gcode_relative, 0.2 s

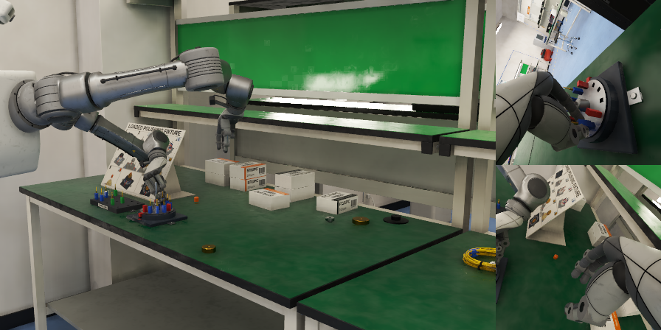R 661 -396 242, -5 8 -100, 75 66 2, 40, tips 14 23 134, 26 79 135, 7 79 135, -11 43 71. L 566 -206 60, -1 -49 -87, 98 18 -11, 0, tips 17 -40 133, 18 -62 135, 7 -49 67, -11 -46 60. Base. Camera -944 -1372 515, 86 47 -18, 48 -88 0

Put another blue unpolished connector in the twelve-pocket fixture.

T1 G91 G1 X0.0 Y0.0 Z0.0 A0.0 B0.0 C0.0 S40.2
T2 G91 G1 X-0.1 Y0.0 Z-2.1
